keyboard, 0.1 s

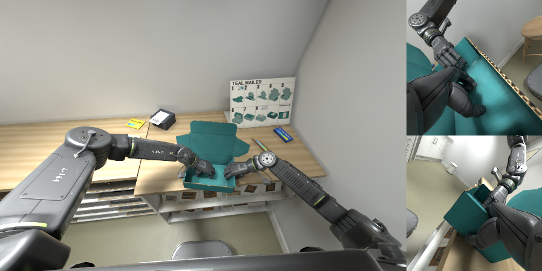R 135 628 285, -23 97 0, -97 -23 0, 20, tips 13 25 103, 18 58 105, 4 57 105, -10 56 102, -23 55 92. L 7 636 299, 0 100 0, -100 0 7, 43, tips 12 -13 104, 17 -69 105, 3 -68 105, -11 -68 102, -23 -70 92. Base. Head -3 48. Camera 1511, 0 74 67, 100 0 0

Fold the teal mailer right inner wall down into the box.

R> d1 x17
